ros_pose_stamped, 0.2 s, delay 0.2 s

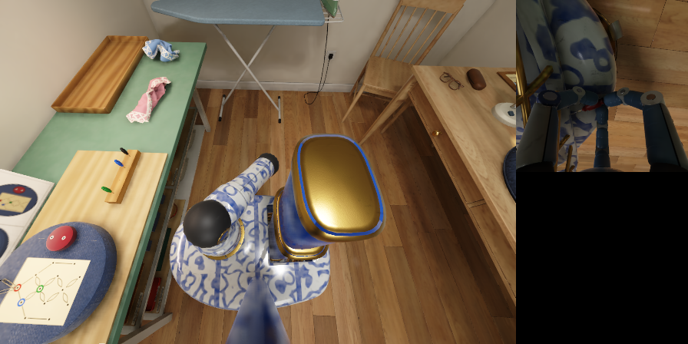R 46 -222 264, 0 0 -100, -47 -88 0, 12, tips 0 -15 132, 10 6 132, -13 8 133. Base. Head -92 63. Camera -62 88 1404, -1 -45 -89, -100 3 0
pose: {position: {x: 0.0465, y: -0.2216, z: 0.2638}, orientation: {x: -0.970, y: 0.241, z: 0.000, w: 0.002}}
gripper: {position: 0.0117}
thumb: {thumb_x: 0.0000, thumb_y: -0.0147, thumb_z: 0.1322}
index: {index_x: 0.0103, index_y: 0.0062, index_z: 0.1318}
middle: {middle_x: -0.0125, middle_y: 0.0078, middle_z: 0.1326}
base: {forward: 0.0000, left: 0.0000, turn_left: 0.000}
head: {pan: -1.601, tilt: 1.099}

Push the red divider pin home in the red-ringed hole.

pose: {position: {x: 0.0464, y: -0.2217, z: 0.2674}, orientation: {x: -0.970, y: 0.241, z: 0.000, w: 0.002}}
gripper: {position: 0.0000}
thumb: {thumb_x: 0.0000, thumb_y: -0.0136, thumb_z: 0.1308}
index: {index_x: 0.0086, index_y: 0.0055, index_z: 0.1307}
middle: {middle_x: -0.0097, middle_y: 0.0059, middle_z: 0.1309}
base: {forward: 0.0001, left: 0.0000, turn_left: 0.000}
